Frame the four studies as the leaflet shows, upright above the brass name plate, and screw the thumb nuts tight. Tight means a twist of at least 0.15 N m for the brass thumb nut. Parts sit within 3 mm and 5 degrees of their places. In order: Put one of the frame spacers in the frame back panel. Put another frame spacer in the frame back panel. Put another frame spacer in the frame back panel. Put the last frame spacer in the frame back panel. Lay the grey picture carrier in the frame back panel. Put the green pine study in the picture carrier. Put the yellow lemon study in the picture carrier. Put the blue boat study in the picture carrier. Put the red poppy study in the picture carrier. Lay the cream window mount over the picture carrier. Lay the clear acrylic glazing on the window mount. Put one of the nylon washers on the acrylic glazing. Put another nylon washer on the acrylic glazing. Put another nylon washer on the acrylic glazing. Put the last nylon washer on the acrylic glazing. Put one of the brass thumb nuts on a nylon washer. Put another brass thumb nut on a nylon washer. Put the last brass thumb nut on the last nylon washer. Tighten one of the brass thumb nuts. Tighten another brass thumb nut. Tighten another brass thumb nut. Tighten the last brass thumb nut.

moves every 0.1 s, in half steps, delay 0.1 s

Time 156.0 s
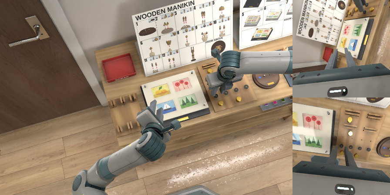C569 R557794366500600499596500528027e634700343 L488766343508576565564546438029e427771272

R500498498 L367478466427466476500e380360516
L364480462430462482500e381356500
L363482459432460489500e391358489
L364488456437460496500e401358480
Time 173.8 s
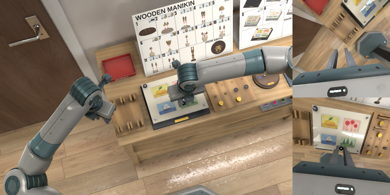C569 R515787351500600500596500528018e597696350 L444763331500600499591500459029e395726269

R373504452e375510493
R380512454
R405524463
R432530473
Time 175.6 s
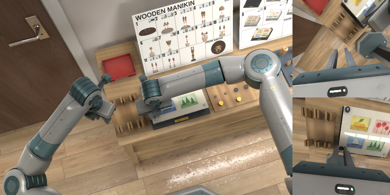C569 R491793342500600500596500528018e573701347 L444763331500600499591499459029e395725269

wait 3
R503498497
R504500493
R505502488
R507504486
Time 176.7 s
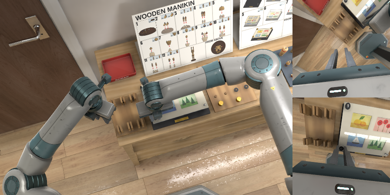C569 R492794340500600500596500528018e573702347 L444763331500600499591499459029e395725269

R503512497
R501514498
R501514498
hold
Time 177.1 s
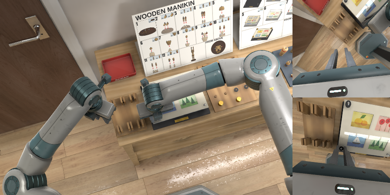C569 R492797339500600500596500528018e573704347 L444763331500600499591499459029e395725269

R502506500
hold
hold
R502500500500500500515
R502500500500500500509
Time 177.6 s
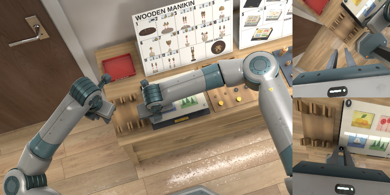C569 R492798339500600500596500528018e573705347 L444763331500600500591500459029e395725269

R504500499
hold
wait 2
R503494497
R504474499
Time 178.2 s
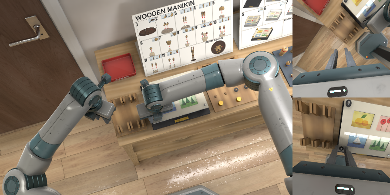C569 R492798339500600500596500528027e573705347 L444763331500600499591499459029e395726269

R513450501e511468502
R542440513e543460508
R576446525e579458512
R608464538e608470513
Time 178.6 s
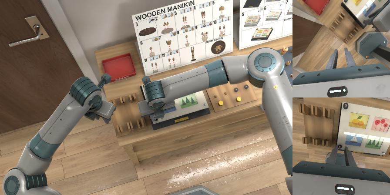C569 R497790341500600500596500528027e579699348 L443763331500600500591499459029e395725269

R626480546
R637492548
R639496549
R641498549e634498493
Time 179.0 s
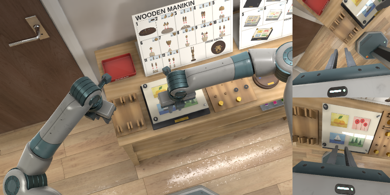C569 R514788348499600500596501528027e594696350 L444763331500600499591499459029e395726269

R641498549e626494486
R641498549e627496480
R639498549e622500475
R639498549e618502470
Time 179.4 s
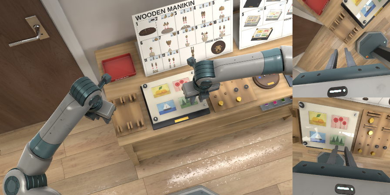C569 R536788356499600500596501528027e615696348 L444763331500600499591499459029e395725269

R639500549e615500465
R639500549e612498459
R639500547
R634506546
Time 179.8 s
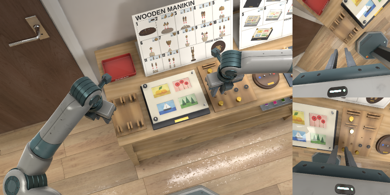C569 R561788366499600500596501528027e639695341 L444763331500600499591500459029e395726269

R623516543
R598530532
R567538523
R538530512
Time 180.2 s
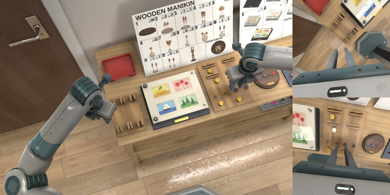C569 R577791371499600499596501528027e650697336 L444762331500600500591500459029e395726269

hold
hold
hold
hold
hold
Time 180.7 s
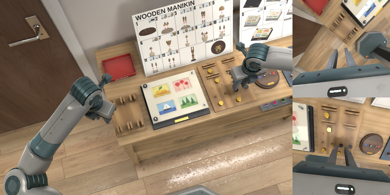C569 R580794373500600500596500528027e652700335 L444763331500600499591500459029e395726269

hold
hold
hold
hold
hold
R498498499
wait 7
R500520498e489504507
R500542498
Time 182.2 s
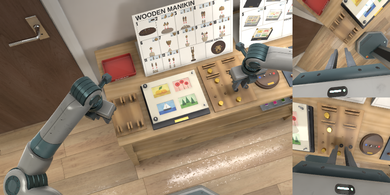C569 R580794373500600500596500528027e652700335 L444763331500600499591500459029e395726269

R500554498
R500550498502500500500
R500534498
hold
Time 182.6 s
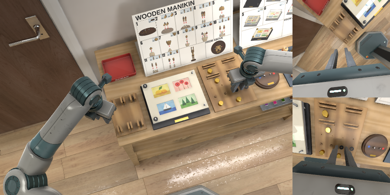C569 R580801373500600500596500528027e650702336 L444763331500600499591500459029e395726269

hold
hold
hold
R501498498500500500497
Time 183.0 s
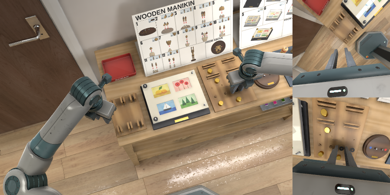C569 R580804373500600500596500528027e650704336 L444763331500600499591500459029e395726269

hold
R501498498500500500497
hold
R500498498500500500497
